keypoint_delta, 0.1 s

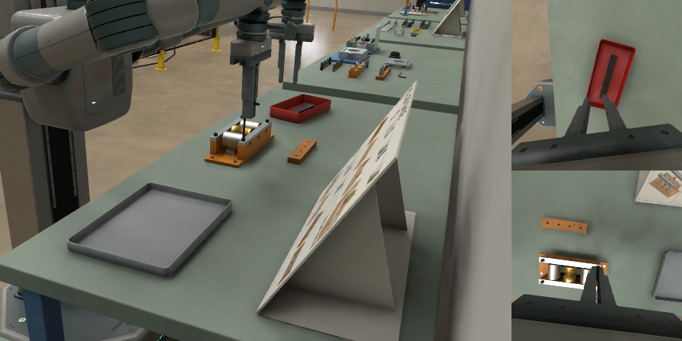R 2 341 1141, 0 100 0, -37 0 -93, 4. L 116 352 1542, 0 100 0, 98 0 -20, 32. Base. Camera 467, 2 39 92, 100 -5 0

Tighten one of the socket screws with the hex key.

R501501500497500496500499504 L500500500 B500500500
